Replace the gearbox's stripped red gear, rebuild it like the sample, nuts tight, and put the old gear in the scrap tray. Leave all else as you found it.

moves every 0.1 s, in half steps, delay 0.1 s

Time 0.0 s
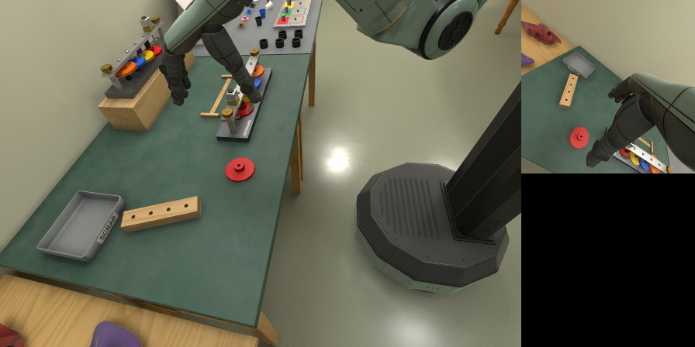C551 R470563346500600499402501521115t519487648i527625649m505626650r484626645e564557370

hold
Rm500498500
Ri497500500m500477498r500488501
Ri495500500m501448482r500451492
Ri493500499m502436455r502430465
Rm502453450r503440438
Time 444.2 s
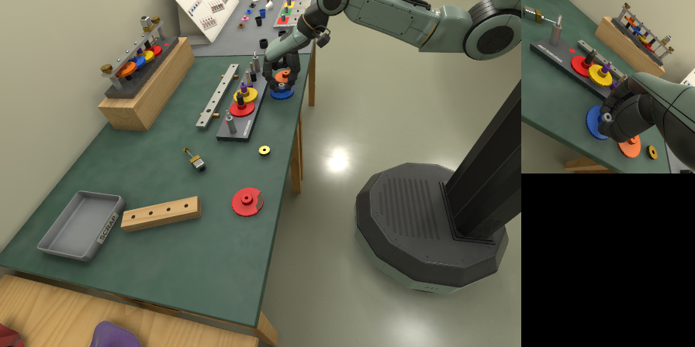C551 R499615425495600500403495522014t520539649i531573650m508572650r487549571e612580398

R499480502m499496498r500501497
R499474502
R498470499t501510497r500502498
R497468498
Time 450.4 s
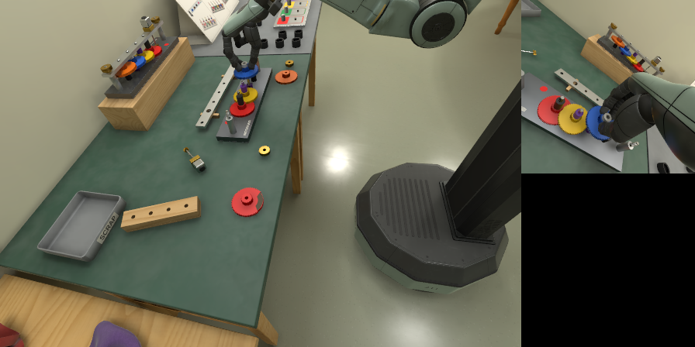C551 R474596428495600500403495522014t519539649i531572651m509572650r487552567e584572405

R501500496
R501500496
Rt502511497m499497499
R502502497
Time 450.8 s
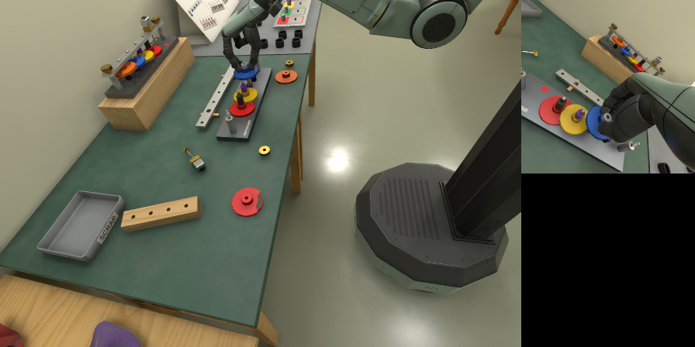C551 R474596427495600500403495522014t519539649i531572651m509572650r487552567e584572404

R504502498
hold
R503500502
R502502504
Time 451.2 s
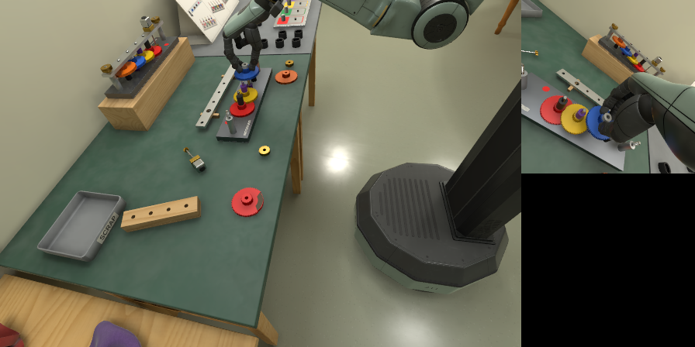C551 R474596427495600500403495522014t519539648i531572651m508572650r487552567e585572404

hold
R499500502
R499500502
hold
R500500500
R500502500
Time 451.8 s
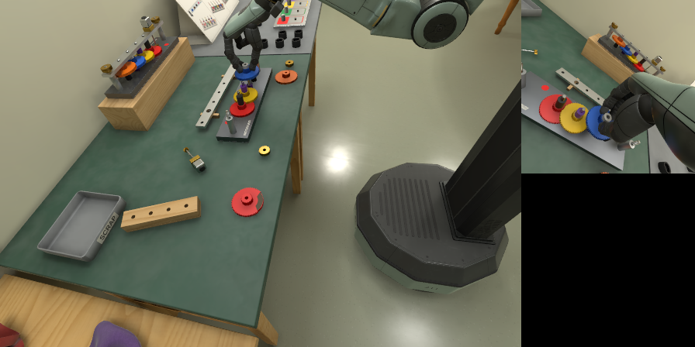C551 R474597428495600500403495522014t519539648i531572651m508572650r487552567e585572404

hold
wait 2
R500500500
R498502499
R498506499
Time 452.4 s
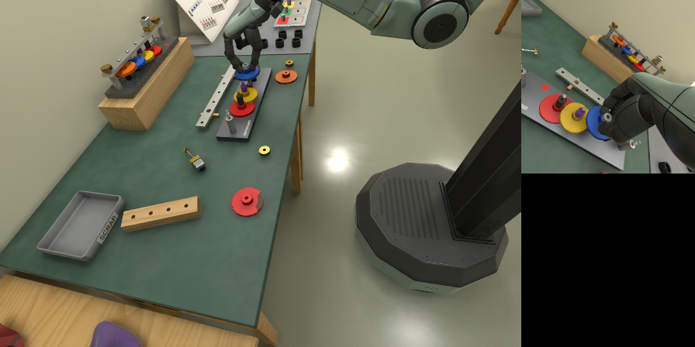C551 R474597428495600500403495522014t519539648i531572651m508572650r487552567e585572404

R500506500
R501506498
R502506501
R502506501
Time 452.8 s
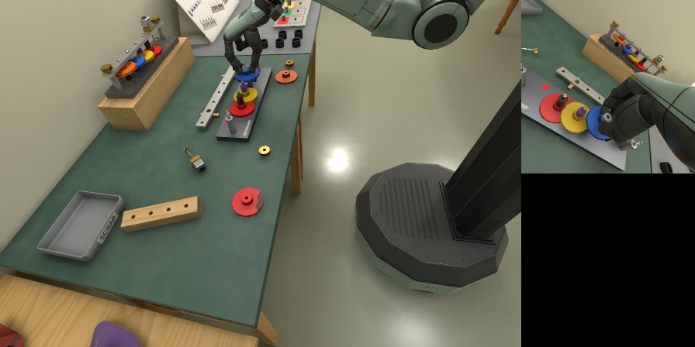C551 R474598427495600500403495522014t519539648i531572651m508572650r487552567e585573404

R502506501
R500506500
R500506500
R500504500
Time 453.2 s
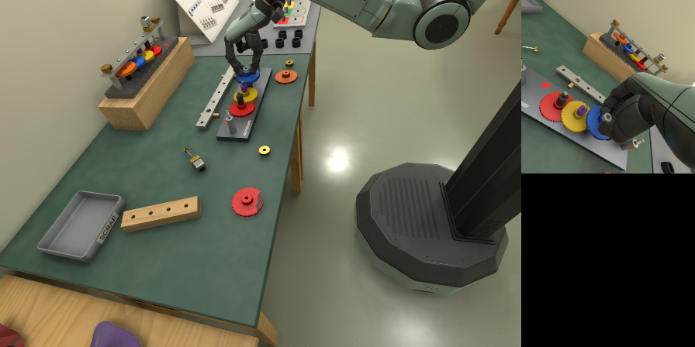C551 R474600428495600500403495522014t519539648i531572651m508572650r487552567e586573404

R501504498
R501504498
R500504500
hold
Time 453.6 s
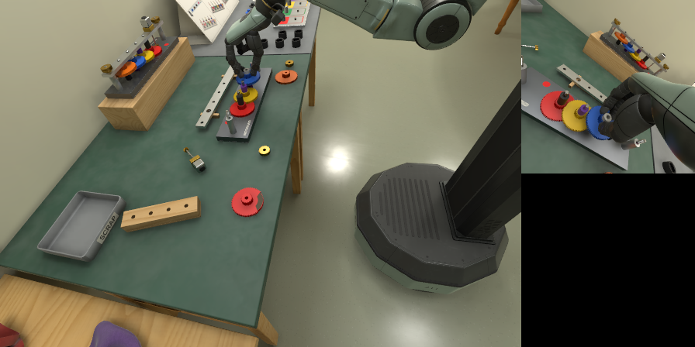C551 R474601427495600500403495522014t519539648i531572651m508572650r487552567e586573404

hold
R500500500
R498502499
R498506499
R500506500
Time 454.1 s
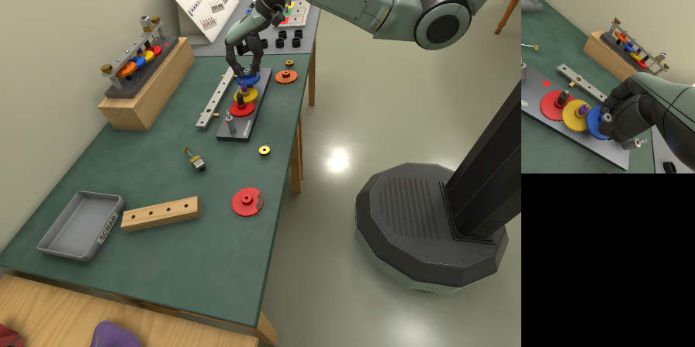C551 R474601427495600500403495522014t519539648i531572651m508572650r487552567e586573404

R502508501
R502508501
R502508501
R500506500
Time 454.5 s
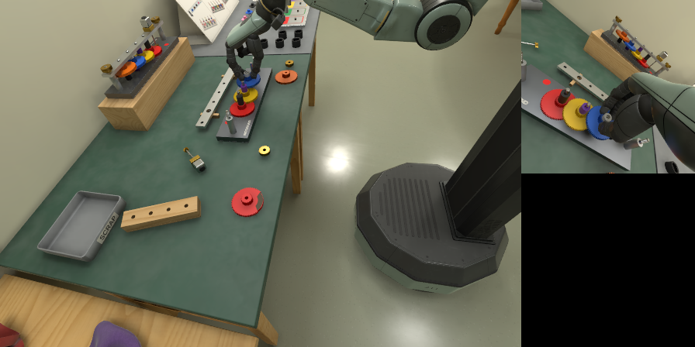C551 R474603428495600500403495522014t519539648i531572651m508572650r487552567e587573404

R501504498
R501504498
R500504500
R499504502
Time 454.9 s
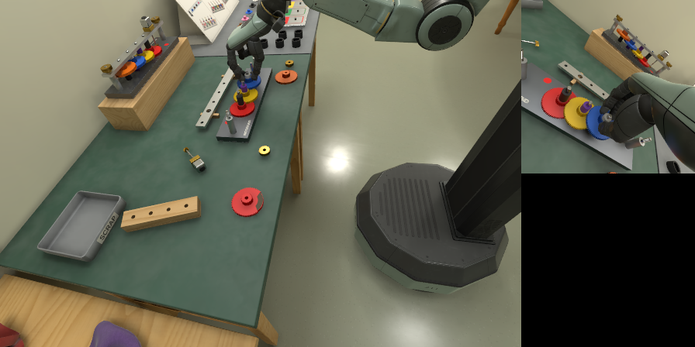C551 R474604427495600500403495522014t519539648i531572651m508572650r487552567e588573404

R499504502
R500504500
R500504500
R500504500
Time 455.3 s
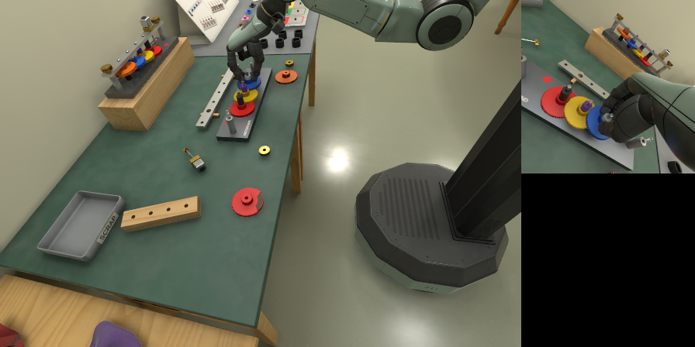C551 R474606428495600500403495522014t519539648i531572651m508572650r487552567e588574404

R500500500
hold
Ri499492497
hold
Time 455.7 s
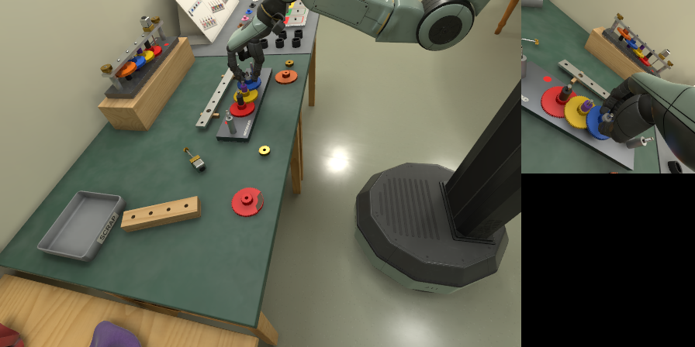C551 R474606428495600500403495522014t519539648i531572651m508572650r487552567e588574404

hold
hold
hold
Rt501507498i499495498m500498499
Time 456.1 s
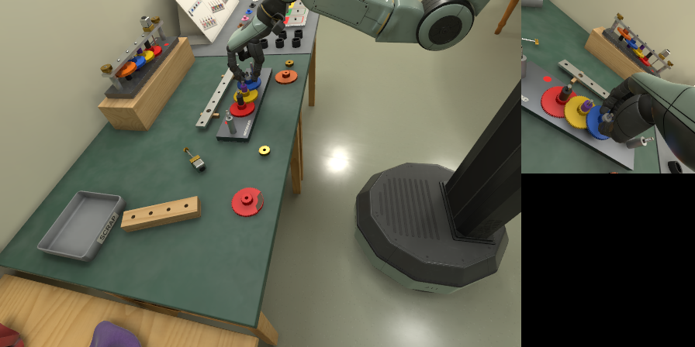C551 R474606428495600500403495522014t519539648i531572650m508572650r487552567e588574404

Rt500502500i500499500m500499500
Rt500499500i500501500m500501500
hold
Rt500499500i500501500m500501500
Ri500501500m500502500
Rt500496500i500504500m500504500
Rt501493500i499507500m500507500r500498504
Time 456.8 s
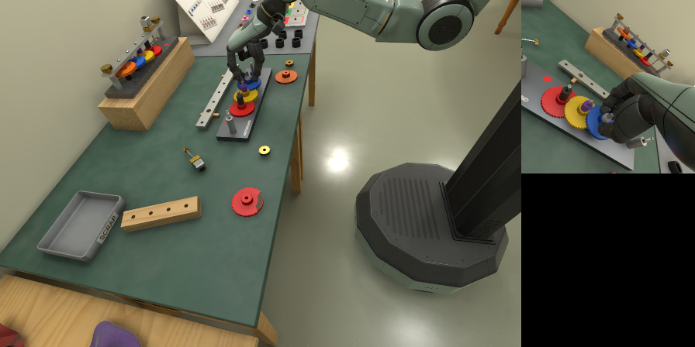C551 R474606428495600500403495522018t519537649i532574650m508573650r487552567e588574404

Rt501492500r500497507
Rt500496500r500497509
Rt500499500r500498508
Rt500501500
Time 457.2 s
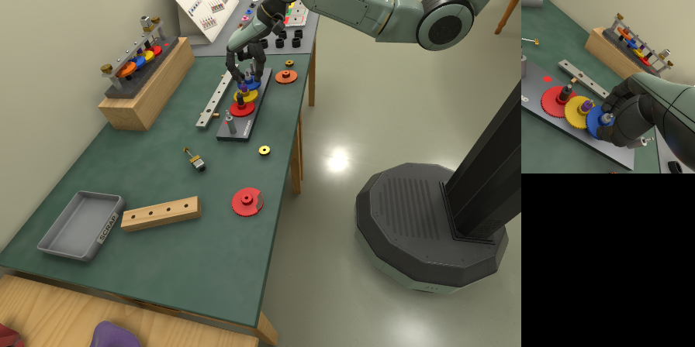C551 R474606428495600500403495522032t520530649i531580650m508580650r487549574e588574404

Rr500500503
Ri500499500
Rt500501500
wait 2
R500492500
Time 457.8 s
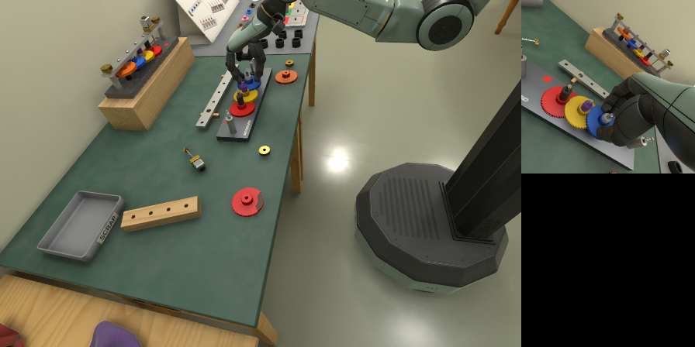C551 R474606428495600500403495522030t520531649i531580650m508580650r487548579e588574404

R498484499
R498472499
R502464501t500501500
R508458505
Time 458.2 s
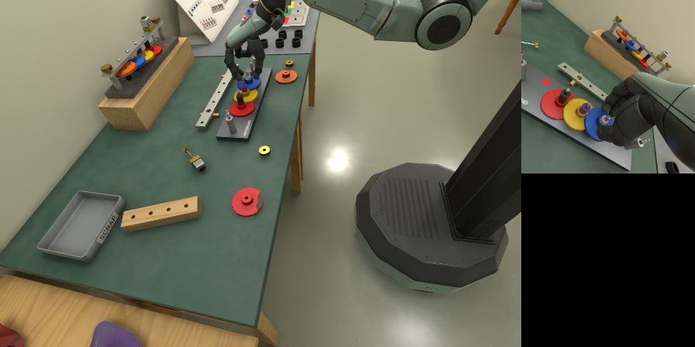C551 R474602427495600500403495522030t520531649i531580650m508580650r487548579e587573404

R515462510
R526474515
R537488520
R543496526501500498500
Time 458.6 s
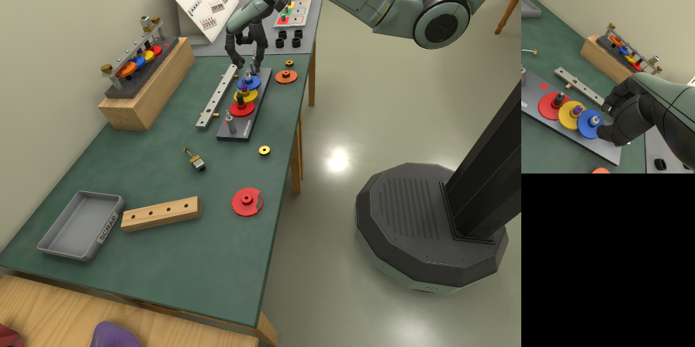C551 R478594430494600500403495522029t520532649i531580650m508580650r487548579e587573405

R544498528
R545500529
R545500529
R545500527
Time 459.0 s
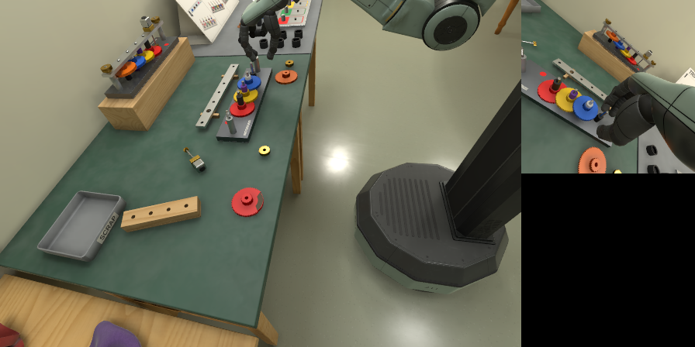C551 R487594436495600501403495522029t520532649i531580650m508580650r487548579e593575405

R546500525
R544502524
R539506525
R527520520
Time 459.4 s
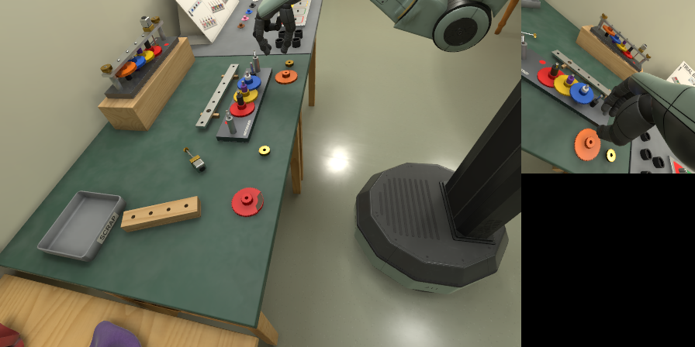C551 R498594441495600501403495522029t520532649i531580650m508580650r487548579e600577405

R516534513i500501500
R507548507
R502554501501502498500
R500552500
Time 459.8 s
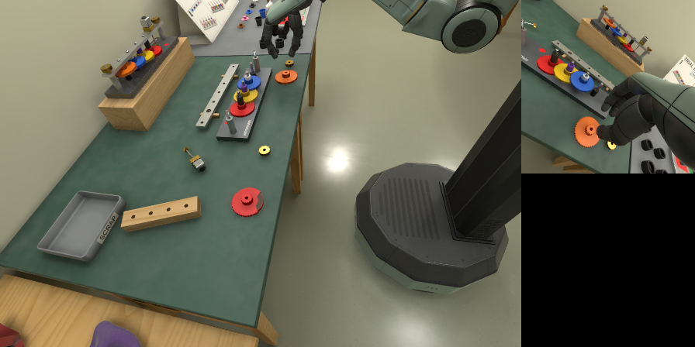C551 R502601445495600501403495522029t520532649i531580650m508580650r487548579e605578404

R501544498
R500532500
R499518502
R500510500
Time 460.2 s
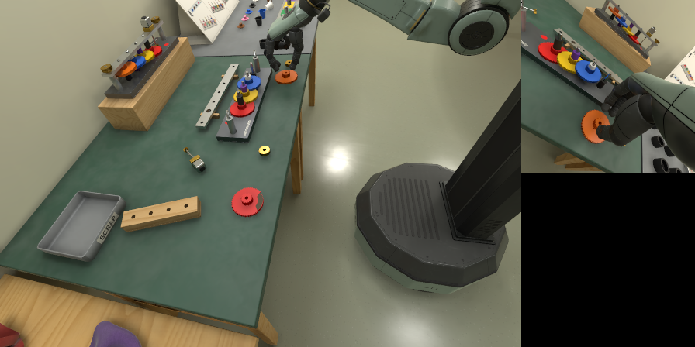C551 R502611445496600501403496523029t520532649i531581650m508580650r487548579e608579402

hold
hold
hold
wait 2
R504500501
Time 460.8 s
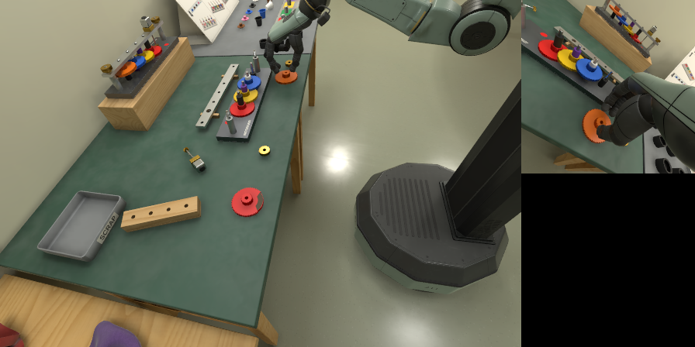C551 R502612445496600501403496523029t520532649i531581650m508580650r487548579e608579402

R507500500
R506502499
R503506499
R500508500
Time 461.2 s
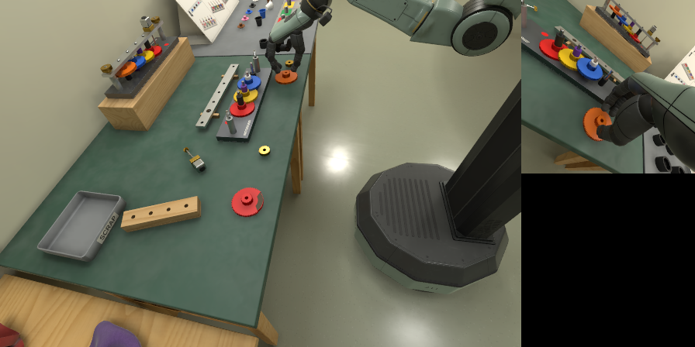C551 R503612444496600501403496523029t520532649i531581650m508580650r487548579e609579402

R499508502
R499506502
R500504500
R500504500
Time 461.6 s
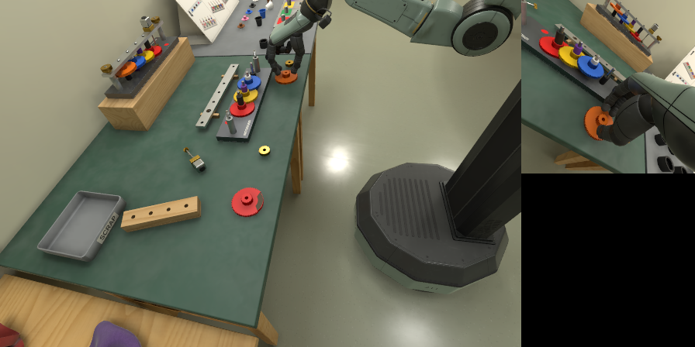C551 R503614445496600501403496523029t520532649i531581650m508580650r487548579e609579402

R501506498
R498506499
R498504499
R500502500
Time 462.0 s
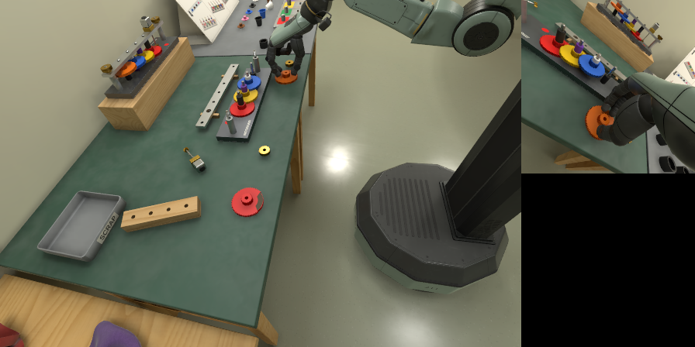C551 R503615445496600501403496523029t520532649i531581650m508580650r487548579e609579401

R502502501
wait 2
Rt499502500i500497500m500498500
Rt499505500i500493500m500495500
Rm500495500
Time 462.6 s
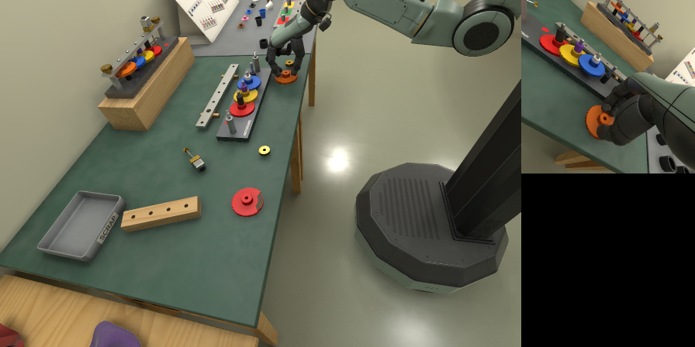C551 R503615445496600501403496523029t520532649i531580650m508580650r487548579e609579401

Rt500505500i500493500m500495500
Rt500504500i500493500m500495500
Rt501500500i500498499m500495500
Rt500499500m500495500
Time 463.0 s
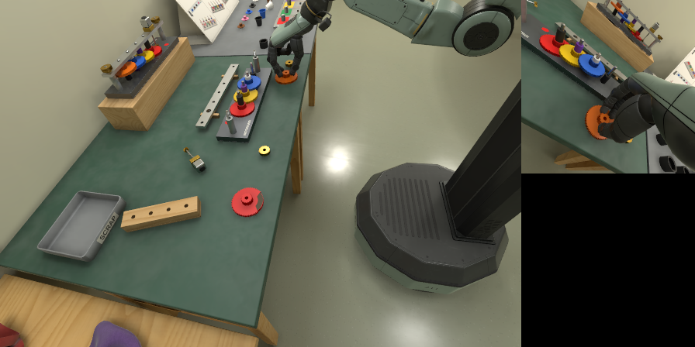C551 R503615445496600501403496523017t519537649i531573651m508574650r487548579e609579402

Rm500495500
Rt500502500i500498500m500499500
Rt501506499i499497500m500499499
Rt501511498i499495499m500498498r500500497
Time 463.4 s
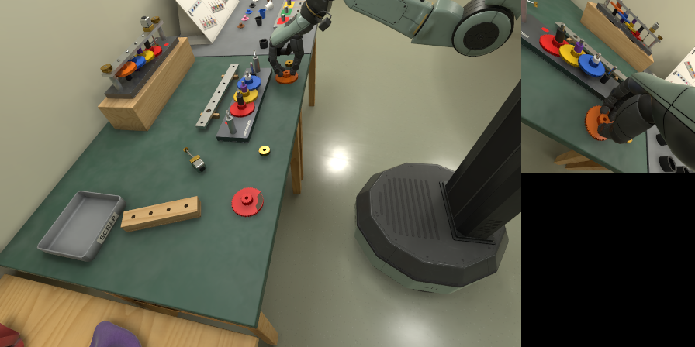C551 R503615445496600501403496523016t519536649i531573650m508569651r487548579e609579402

Rt501512497i499495498m500496498r500500496
Rt501512497i499493498m500495498
Rm500494498r500500497
Rr500500497
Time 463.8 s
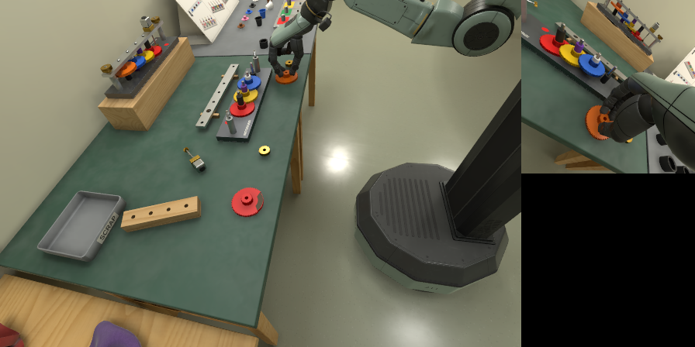C551 R503615445496600501403496523014t519538649i531572650m508570650r487548576e609579402

R500500500r500500497
R500496500r500501497
R500490500r500501497
R498478499r500501497
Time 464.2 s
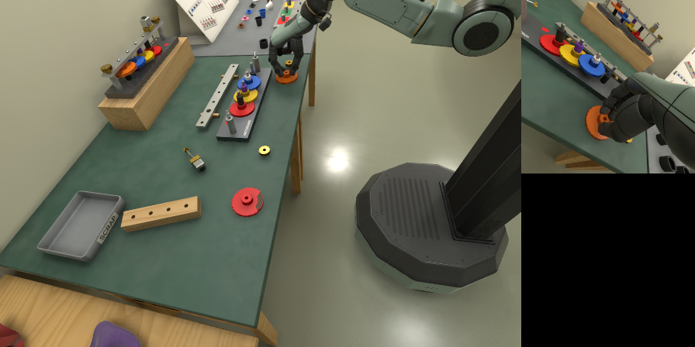C551 R503615445496600501403496523014t519538649i531572650m508569650r487549572e609579402

R498470499
R497464498r500501498
R494462494
R494460494
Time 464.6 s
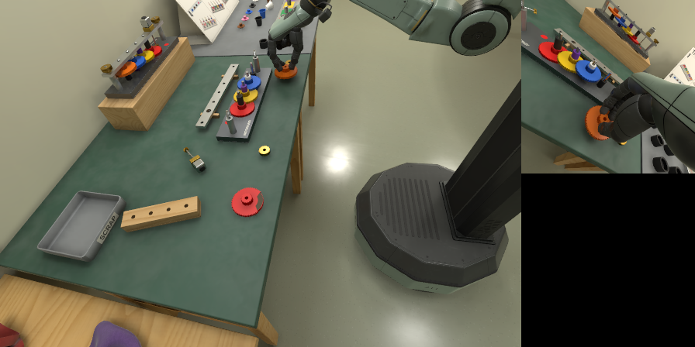C551 R503609444496600501403495523014t519538649i531572650m508569650r487550569e608579402

R494460494r500501499
R493460496
R492464497
R486466496
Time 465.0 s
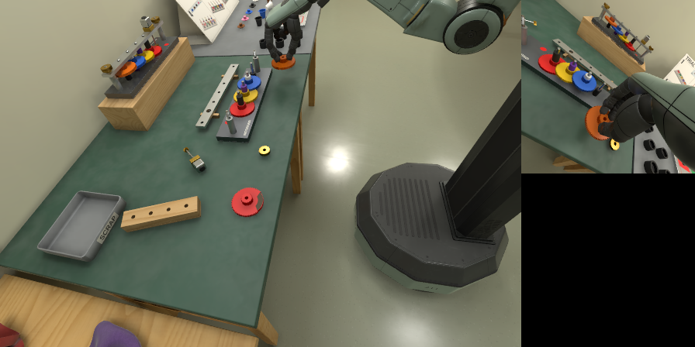C551 R501600443496600501403495523014t519538649i531572650m508569650r487551568e605578404

R479470491
R474476488
R471482486
R471484486
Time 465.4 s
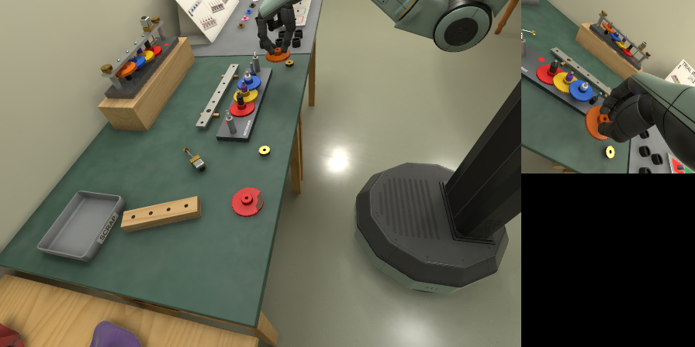C551 R497593441496600501403496523014t519538649i531572650m508569650r487551568e599577405

R467484488
R464490496
R464496500
R463500502
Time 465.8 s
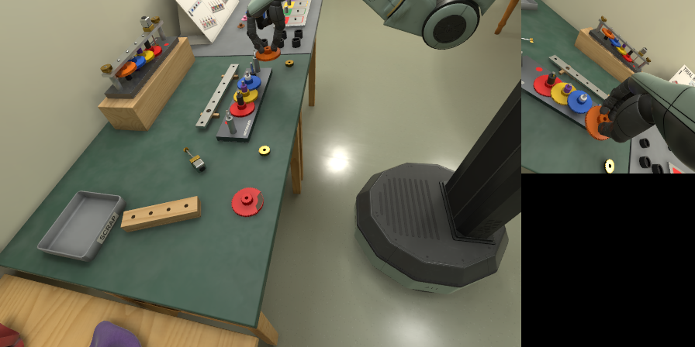C551 R490590439496600501403496523014t519538649i531572650m508569650r487551567e592575407

R463500502
R463500502
R464502500
R469508499
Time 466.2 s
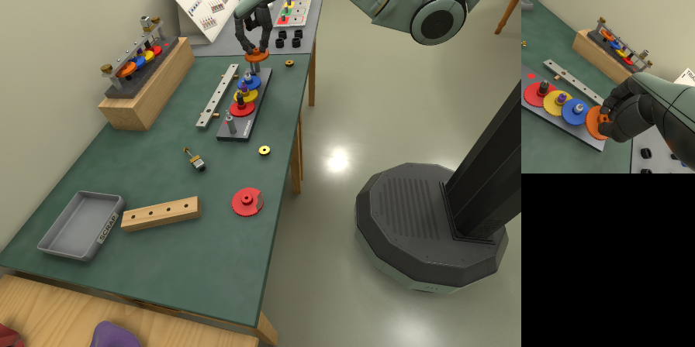C551 R481591440496600501403496523014t519538649i531572650m508569650r487551567e586572409

R478516500
R490516501
R499512502
R502506501
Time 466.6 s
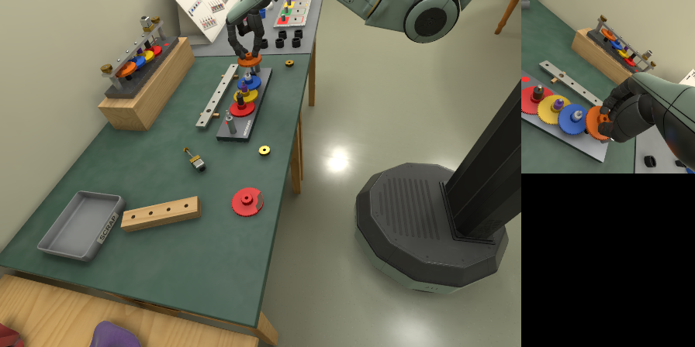C551 R476594440496600501403496523014t519538649i531572650m508569650r487551567e583571409

hold
R500500500
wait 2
R500502500
hold
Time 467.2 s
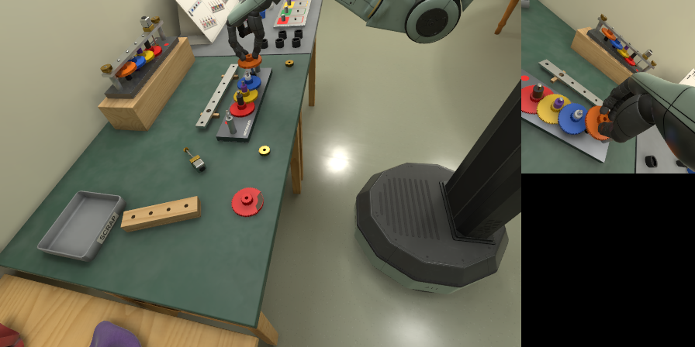C551 R476595440496600501403496523014t519538649i531572650m508569650r487551567e584571409

R501502498
R501502498
R500500500
hold
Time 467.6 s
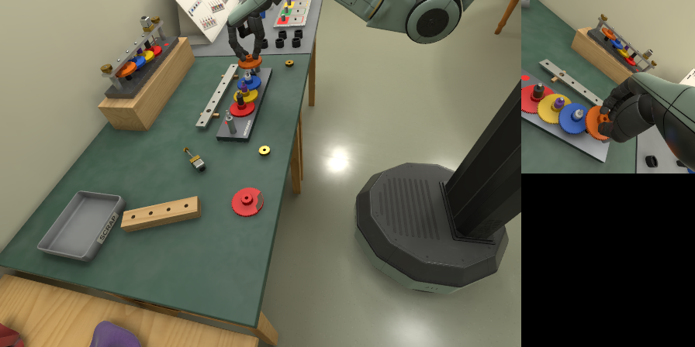C551 R476595440496600501403496523014t519538649i531572650m508569650r487551567e584571409

R500500500
hold
hold
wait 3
R498500499
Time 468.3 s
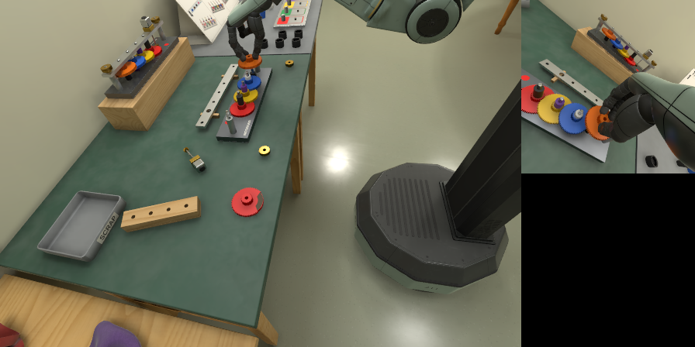C551 R476595440496600501403496523014t519538649i531572650m508569650r487551567e584571409

R497500498
R498500496
R502500497
hold
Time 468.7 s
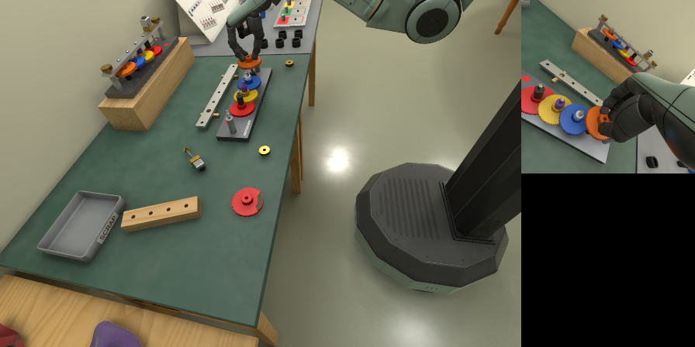C551 R476595439496600501403496523014t519538649i531572650m508569650r487551567e584571409

R504502501
hold
R503500502
hold
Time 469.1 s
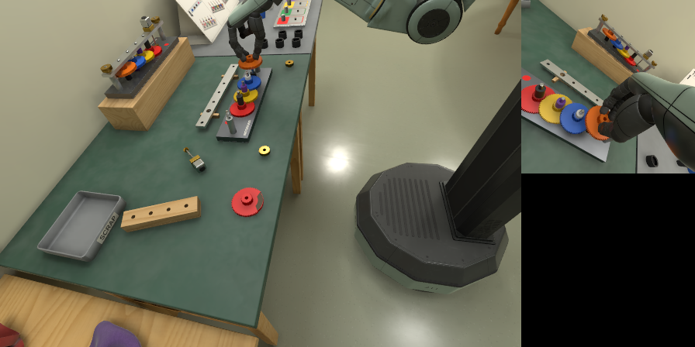C551 R477595439496600501403496523014t519538649i531572650m508569650r487551567e584572408

R501502503
R501500503
R499498504
R498500503
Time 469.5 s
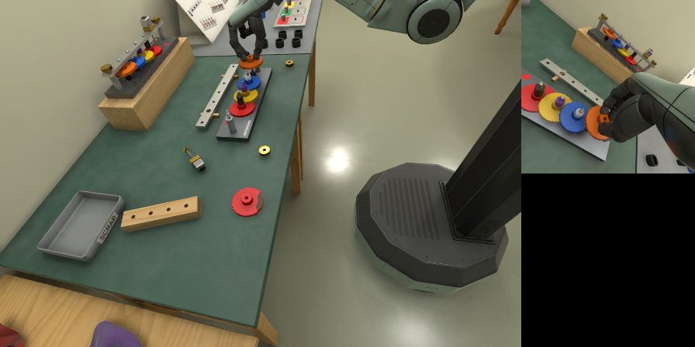C551 R477595440496600501403496523014t519538649i531572650m508569650r487551567e585572409

hold
R497500501
R494500501
hold
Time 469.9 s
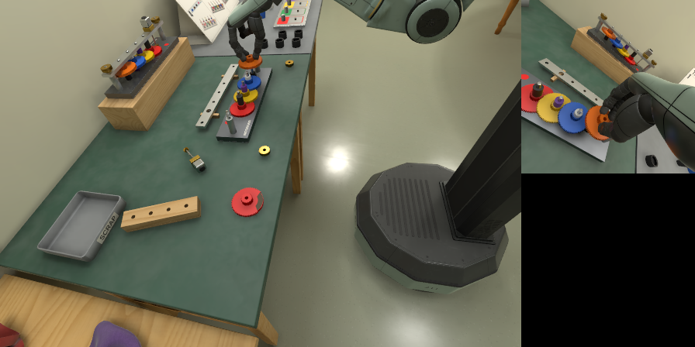C551 R476595440496600501403496523014t519538649i531572650m508569650r487551567e584572409

R497502498
hold
R498500496t502512497
R498500496
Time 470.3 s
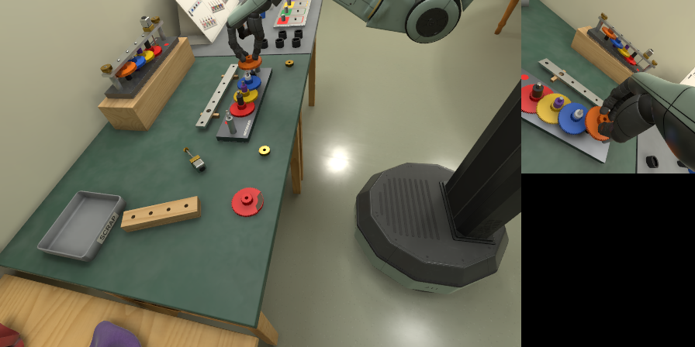C551 R476596440496600501403496523014t519537649i531572650m508569650r487551567e584571409

R501502496
hold
R502500497
R504500498
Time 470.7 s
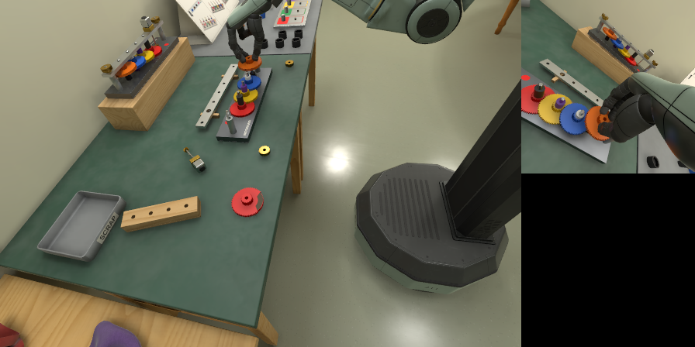C551 R476596439496600501403496523014t519537649i531572650m508569650r487551567e584571408

R504502501
R503502502
R501500503
R501500503
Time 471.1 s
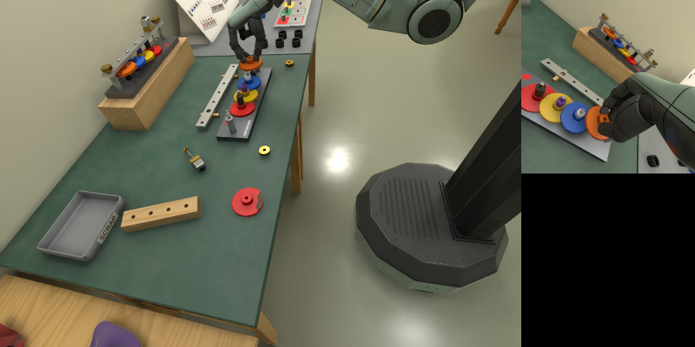C551 R477596439496600501403496523014t520537649i531572650m508569650r487551567e585572408

R499500502
R499502502
hold
hold
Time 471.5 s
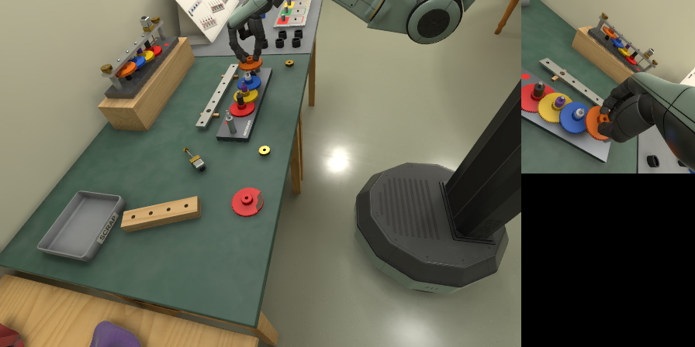C551 R476596440496600501403496523014t520537649i531572650m508569650r487551567e584572408

hold
R500502500
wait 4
R500502500
R500506500
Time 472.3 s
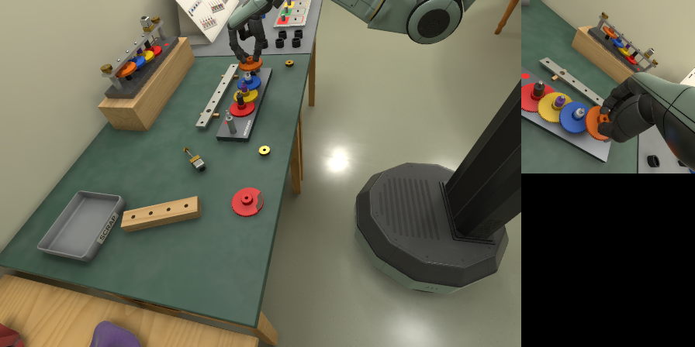C551 R476597440496600501403496523014t520537649i531572650m508569650r487551567e585572408

R500508500
R500508500
R500510500
R500510500
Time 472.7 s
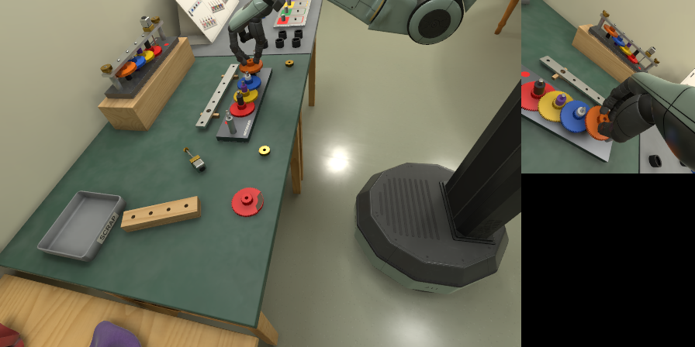C551 R476599440496600501403496523014t520537649i531572650m508569650r487551567e585572408

R500510500
R500510500
R500508500
R500506500
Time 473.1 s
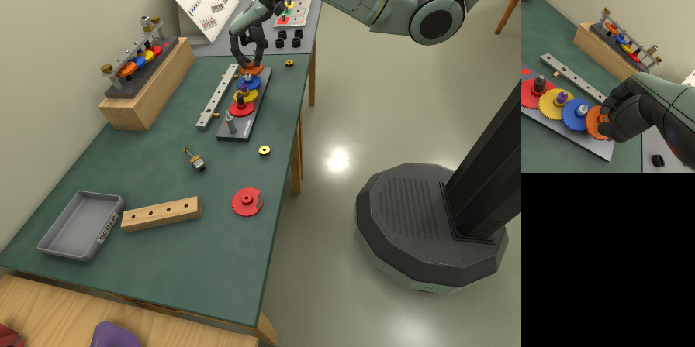C551 R476601440496600501403496523014t520537649i531572650m508569650r487551567e586572408

R500506500
R500504500
R498504499
R498504499
